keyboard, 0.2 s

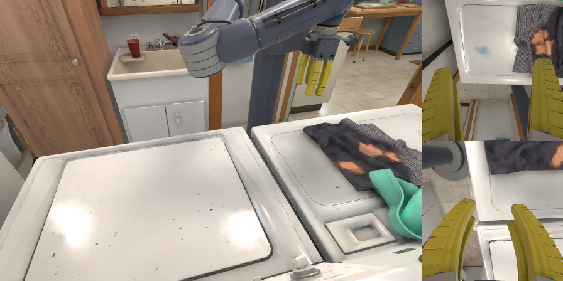R 298 319 647, 0 100 0, 6 0 -100, 55. L 743 211 553, 0 100 0, -94 0 -35, 110. Camera 497, -1 63 77, 100 1 0

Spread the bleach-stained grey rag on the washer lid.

R> d11 f24 s6 e18 x6
